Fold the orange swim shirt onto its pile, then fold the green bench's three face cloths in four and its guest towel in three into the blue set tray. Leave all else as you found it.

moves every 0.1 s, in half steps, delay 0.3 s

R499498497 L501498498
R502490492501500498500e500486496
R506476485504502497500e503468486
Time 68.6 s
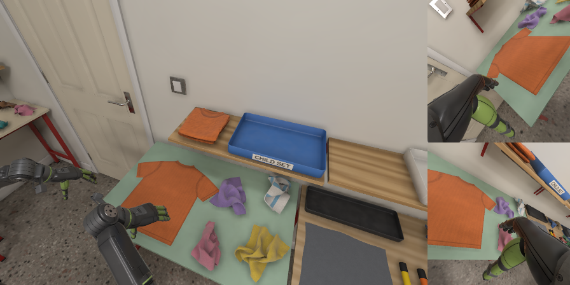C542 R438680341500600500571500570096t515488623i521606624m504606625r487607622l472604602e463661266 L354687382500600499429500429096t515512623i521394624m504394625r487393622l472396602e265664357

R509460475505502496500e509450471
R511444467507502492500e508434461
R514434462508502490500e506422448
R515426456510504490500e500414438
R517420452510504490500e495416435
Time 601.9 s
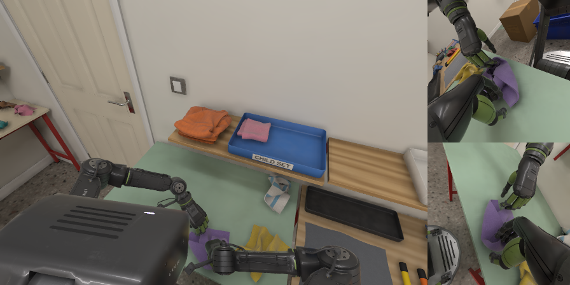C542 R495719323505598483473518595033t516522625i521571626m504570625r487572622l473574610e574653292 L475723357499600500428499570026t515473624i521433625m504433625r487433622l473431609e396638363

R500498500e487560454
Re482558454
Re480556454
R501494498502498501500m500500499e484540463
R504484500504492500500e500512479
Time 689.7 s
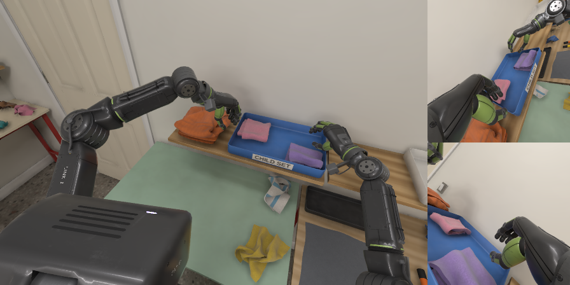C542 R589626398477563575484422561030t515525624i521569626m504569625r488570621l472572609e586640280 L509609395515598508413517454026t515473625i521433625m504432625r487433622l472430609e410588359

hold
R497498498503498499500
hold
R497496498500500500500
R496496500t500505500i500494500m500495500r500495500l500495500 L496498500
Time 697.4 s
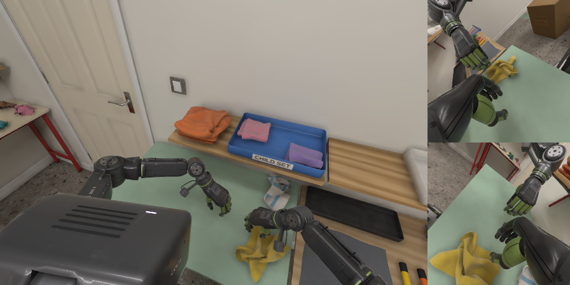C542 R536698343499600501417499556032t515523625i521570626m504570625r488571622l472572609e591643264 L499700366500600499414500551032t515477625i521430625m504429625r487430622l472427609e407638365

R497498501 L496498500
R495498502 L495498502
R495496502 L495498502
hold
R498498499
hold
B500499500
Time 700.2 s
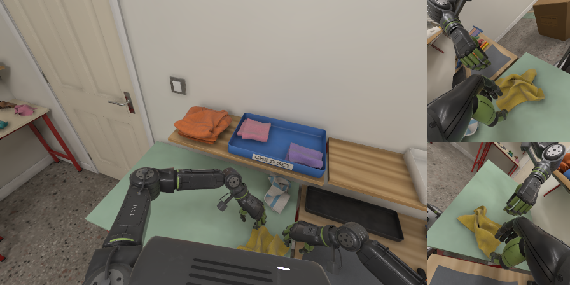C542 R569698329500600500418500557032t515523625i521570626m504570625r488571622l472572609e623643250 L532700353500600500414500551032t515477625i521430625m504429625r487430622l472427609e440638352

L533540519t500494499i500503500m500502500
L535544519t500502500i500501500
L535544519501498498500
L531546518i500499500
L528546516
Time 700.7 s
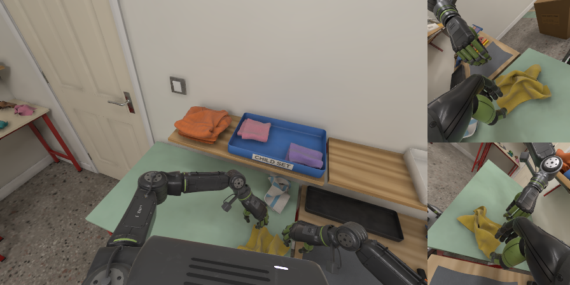C542 R569698329500600500418500557032t515523625i521570626m504570625r488571622l472572609e623643251 L538708357500600500414500551024t515471624i521433625m504432625r487432622l472429609e450644351

L523540513
L516530509
L507514504
hold
hold
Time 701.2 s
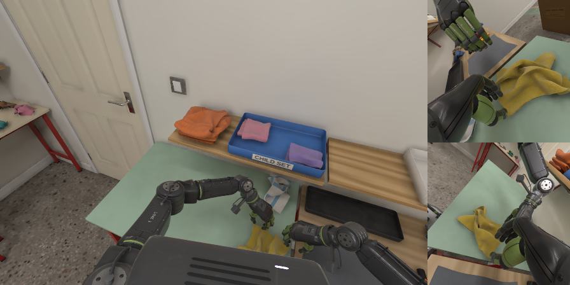C542 R569698329500600500418500557032t515523625i521570626m504570625r488571622l472572609e623643251 L547721361500600500414500550028t515474624i521432625m504432625r487432622l472429609e462651347

hold
L497500498
L497508498
L497518496
L498528495
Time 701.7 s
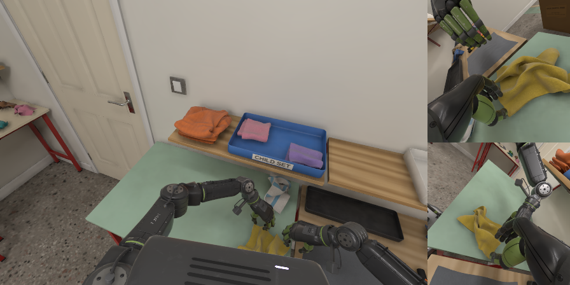C542 R569698329500600500418500557032t515523625i521570626m504570625r488571622l472572609e623643251 L547722361501600500414500550028t515474624i521432625m504432625r487432622l472429609e462652347

L498532495502500501500
L497528496
L497524496
L497516496500500500500
Lm500499501
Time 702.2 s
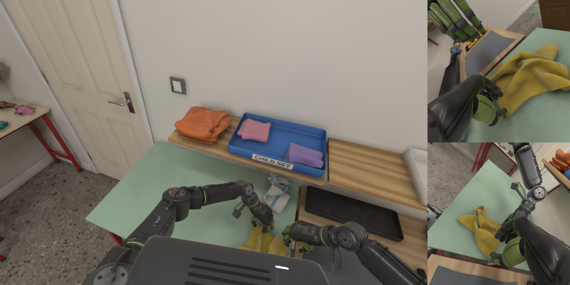C542 R569698329500600500418500557032t515523625i521570626m504570625r488571622l472572609e623643251 L547729361500600501414500550028t515474624i521432625m504432625r487432622l472429609e464656344

L494510499i500498501
L494508499i500497501
L494506499t500499501
Lt500498501i500497501m500498501
Li500497501
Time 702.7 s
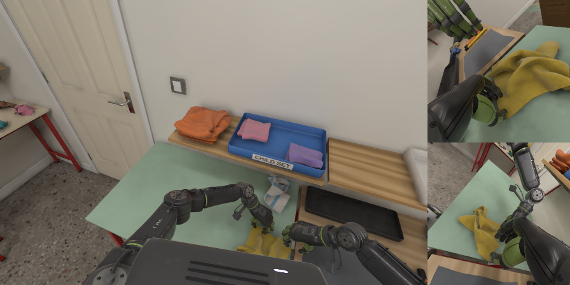C542 R569698329500600500418500557032t515523625i521570626m504570625r488571622l472572609e623643251 L548729361501600500414500550027t515475624i521434625m504433625r487432622l472429609e465656344

Lt500499500i500497501
hold
Li500497501
L497506498t500493499i500504500m500504500r500506500l500505500
Li500505500m500505500
L497504498i500506500m500505500r500506500l501505500
Lt500496500i500506500m500505500r500506500l501505500
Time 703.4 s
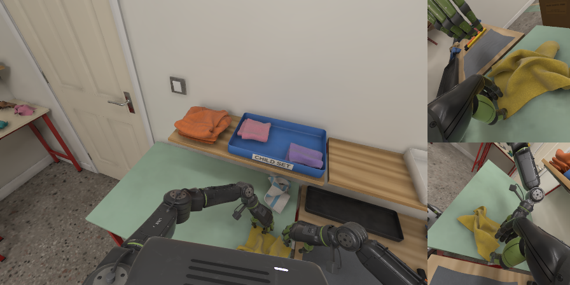C542 R569698329500600500418500557032t515523625i521570626m504570625r488571622l472572609e623643251 L547729361500600500414500550025t515473625i521434626m504433625r487433622l472430609e465656344

Lt500497500i500507499m500505500r500506500l500505500
Lt500497500i500507499m500505500r500506500l500504500
Lt500496500i500507499m500505500r500506500l500504500
Lt500496500i500506500m500505500r500506500l500505500
Lt500496500i500505500m500505500r500506499
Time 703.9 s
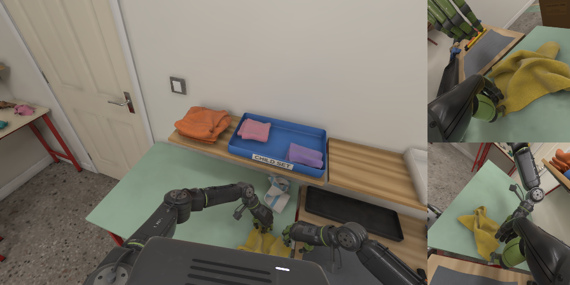C542 R569698329500600500418500557032t515523625i521570626m504570625r488571622l472572609e623643251 L548729360500600500414500550010t515466624i521441626m504441625r487443622l472439609e465656344

Lt500495500i500506500m500506500r500506499l500505500
L494504499t500495500i500507499m500506500l500505500
Lt500499499i500503499m500507499l500505500
Lt500494498i499506498m500503498l500505500
Lt501488497i499508498m501504498
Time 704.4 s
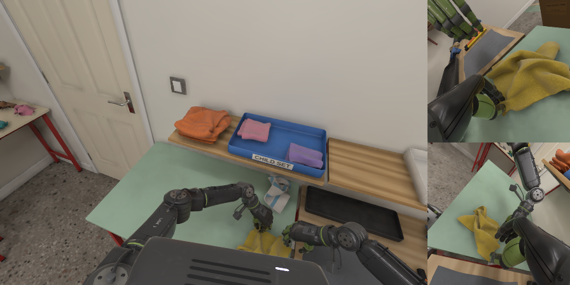C542 R569698329500600500418500557032t515523625i521570626m504570625r488571622l472572609e623643251 L548729360500600500414500550003t515464625i522446627m504447627r487452621l472446609e465656344

L495504502t501483496i499509497m501504498
hold
hold
Lt501485495
hold
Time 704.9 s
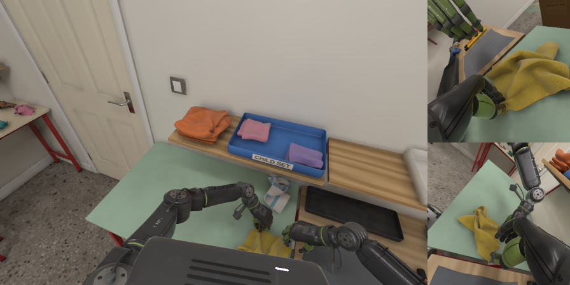C542 R569698329500600500418500557032t515523625i521570626m504570625r488571622l472572609e623643251 L547729361500600500414500550000t515463625i522447626m504449626r487453621l472451609e465656344

Lt501483494i499512496m500506497
L496502500t502476491i498516494m500508496
Lt502474490i498517494
hold
L497500498
Lt503474489
Lt503474490m502508496
L497500498
Lm501508496
hold
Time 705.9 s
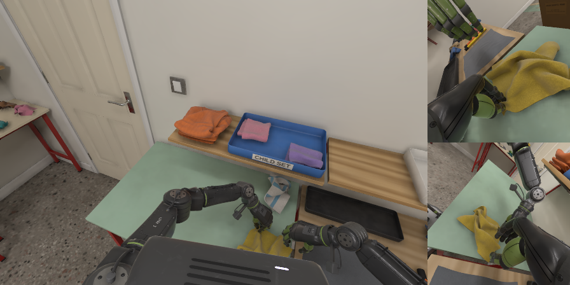C542 R569698329500600500418500557032t515523625i521570626m504570625r488571622l472572609e623643251 L547729361500600501414500550000t515462625i524448626m503449626r487453621l472451609e465656344

hold
L491492500
R498498499 L483486502
L473486508
L465488510498498499500m501509496
L460492510
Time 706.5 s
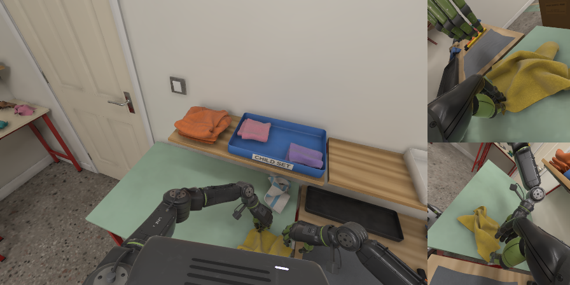C542 R569698329500600500418500557032t515523625i521570626m504570625r488571622l472572609e623643251 L546727361500600501414500550000t514461625i525448626m504449626r487453621l472451609e463655345

L457496511499498502500
L459496512500496500500i495516493
L461494513500496500500
L459496512
L459496512500498500500
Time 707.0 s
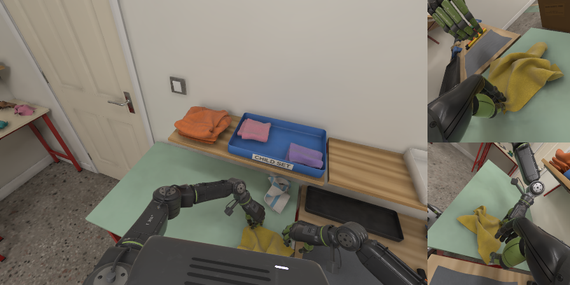C542 R569698329500600500418500557032t515523625i521570626m504570625r488571622l472572609e623643250 L537726364499600500413500549000t514461625i524448626m503449627r487453621l472451609e453654347

L466496511500496500500e476492502
L476496507
L487496502
hold
L498498499
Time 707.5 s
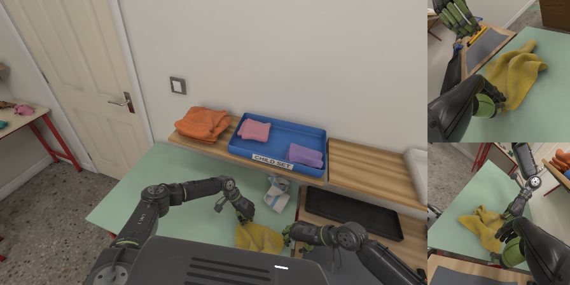C542 R569698329500600500418500557032t515523625i521570626m504570625r488571622l472572609e623643250 L528725368500600500411500546000t514461625i524448626m503449627r487453621l472451609e445653348

hold
R497500501t500502500i500499500m500499500r500499500l500499500
R497508510500498500500
R495520520t500501500
R495532534500496500500
R494540544500494500500
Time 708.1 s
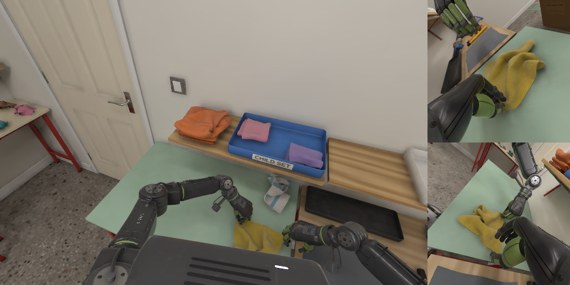C542 R569699331500600500417500556029t515525625i521569626m504569625r488570622l472572609e623643252 L527725368500600500411500546000t514461625i524448626m503449627r487453621l472451609e445653348

R494544547500494500500
R494544547501494498500
R493544546501494498500
R494544544501494498500
R493546542501494498500
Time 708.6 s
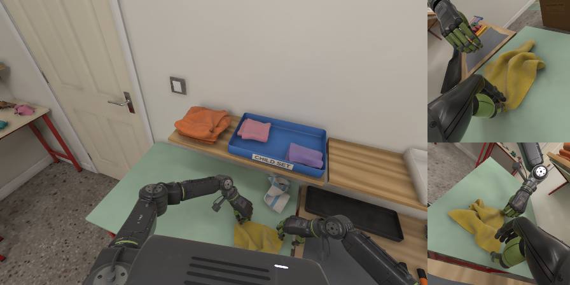C542 R568710342500600500415500553029t515525625i521569626m504569625r488570622l472572609e617650263 L527725368500600500411500546000t514461625i524448626m503449627r487453621l472451609e445653348

R493548537502494501500
R493542528
R495530520501498498500
R497514510501498498500
hold
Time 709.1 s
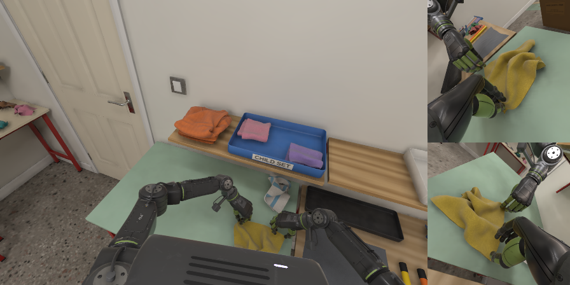C542 R567723353499600500412500548029t515525625i521569626m504569625r488570622l472572609e607657273 L527725368500600500411500546000t514461625i524448626m503449627r487453621l472451609e445653348

R499498497
hold
R499500497
R498508499
R498518499
R497522498
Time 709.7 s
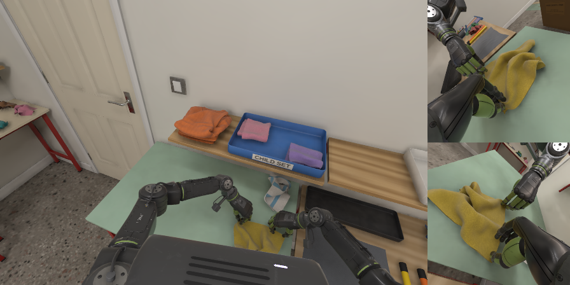C542 R567726354500600500412500547029t515525625i521569626m504569625r488570622l472572609e605658275 L527725368500600500411500546000t514461625i524448626m503449627r487453621l472451609e445653348

R497520498
R498514499
R499510497
R499510497500502500500t500501500
R499508497
